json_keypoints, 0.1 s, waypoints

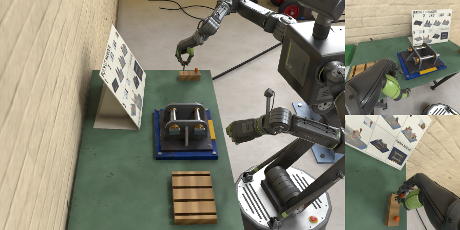R 478 -326 950, 0 0 -100, 84 -55 0, 4, tips 15 35 124, 24 52 125, 6 57 125, -10 42 56, -22 42 51. L 478 287 1020, -20 -55 -81, -97 25 7, 29, tips 15 -16 124, 15 -77 125, 7 -43 74, -10 -40 66, -21 -39 60. Base. Camera 1106 1419 2072, -25 -75 -61, -96 29 3
{"right": {"points": [478.6, -325.8, 1070.4, 468.0, -319.0, 950.5, 488.2, -332.3, 950.4], "thumb": [15.1, 35.1, 124.0], "index": [23.9, 51.6, 125.0], "middle": [6.0, 56.9, 125.4], "ring": [-10.0, 42.2, 56.1], "little": [-21.9, 41.8, 50.7]}, "left": {"points": [501.9, 352.7, 1117.8, 454.2, 293.3, 1021.9, 501.9, 281.1, 1018.4], "thumb": [15.2, -15.9, 124.1], "index": [15.0, -77.2, 125.4], "middle": [6.5, -43.2, 73.7], "ring": [-9.8, -39.9, 65.8], "little": [-21.5, -38.8, 59.5]}, "base": [0.0, 0.0, 0.000]}

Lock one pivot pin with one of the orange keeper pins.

{"right": {"points": [507.4, -269.8, 1081.9, 498.6, -264.2, 962.0, 515.3, -275.2, 961.9], "thumb": [15.4, 45.1, 121.0], "index": [22.6, 48.3, 123.9], "middle": [5.6, 50.1, 122.3], "ring": [-10.5, 41.6, 56.8], "little": [-21.1, 41.0, 51.3]}, "left": {"points": [501.7, 354.2, 1117.1, 454.4, 294.4, 1021.2, 502.8, 282.5, 1017.8], "thumb": [15.3, -16.0, 124.1], "index": [15.3, -77.5, 125.4], "middle": [6.5, -43.2, 73.8], "ring": [-9.8, -39.9, 65.9], "little": [-21.3, -38.8, 59.5]}, "base": [0.3, -0.4, 0.000]}
